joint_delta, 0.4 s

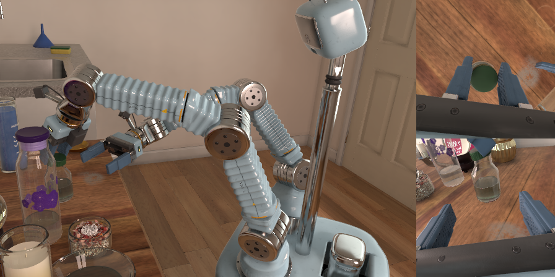R joints -50 42 -14 86 101 36 62, 511 312 840, 23 96 -17, 97 -23 0, 94. L joints -6 9 -23 66 -1 71 150, 549 424 899, 52 -8 -85, -14 -99 0, 39. Torso joints 255. Camera -99 1082 1303, 34 -87 -37, -92 -38 6

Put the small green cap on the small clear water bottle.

L509588490371480645509491
